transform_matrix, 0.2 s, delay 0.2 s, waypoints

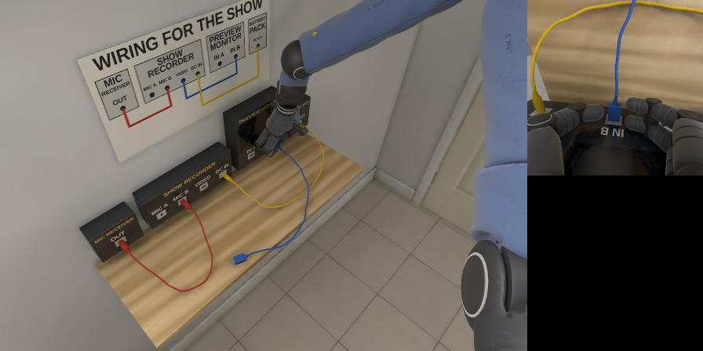R 524 -808 90, 17 -19 -97, 52 85 -8, 31, tips 0 -28 158, 15 25 159, -15 26 160. Base. Camera 351 42 850, 17 -67 -72, -97 -25 0
matrix: -0.834 0.525 0.171 0.524 0.493 0.848 -0.195 -0.808 -0.247 -0.078 -0.966 0.090; gripper: 0.031; thumb: 0.000 -0.028 0.158; index: 0.015 0.025 0.159; middle: -0.015 0.026 0.160
base: 0.000 0.000 0.000

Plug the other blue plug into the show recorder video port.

matrix: -0.834 0.524 0.171 0.524 0.493 0.848 -0.195 -0.808 -0.247 -0.078 -0.966 0.092; gripper: 0.032; thumb: 0.000 -0.028 0.159; middle: -0.015 0.027 0.160
